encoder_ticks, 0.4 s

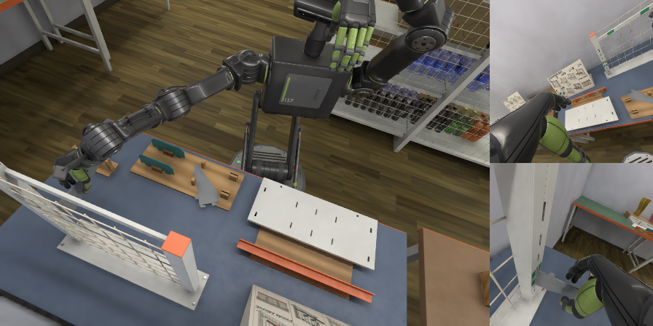R joints 83 48 -38 44 11 -100 86, 547 -657 969, 25 -9 -96, -33 -94 0, 33, tips 15 22 124, 24 71 126, 7 71 126, -10 40 64, -21 39 60. L joints 152 4 -73 68 108 -115 71, 294 -39 1303, 0 0 -100, -100 0 0, 96, tips 15 12 123, 21 -106 124, 4 -106 125, -13 -107 122, -28 -104 102. Torso joints 293. Base. Camera 861 -255 1632, -56 6 -83, -5 99 11
2988,2592,1612,2548,2176,910,3028,33,15,22,124,24,71,126,7,71,126,-10,40,64,-21,39,60,3777,2093,1212,2817,3276,739,2861,96,15,12,123,21,-106,124,4,-106,125,-13,-107,122,-28,-104,102,293,0,0,2048

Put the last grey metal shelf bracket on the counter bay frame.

3037,2599,1626,2596,2178,827,2992,34,15,23,124,24,71,126,7,71,126,-10,40,66,-21,40,60,3777,2093,1212,2817,3276,738,2861,96,15,12,123,21,-106,124,4,-106,125,-13,-107,122,-28,-104,102,293,0,0,2048
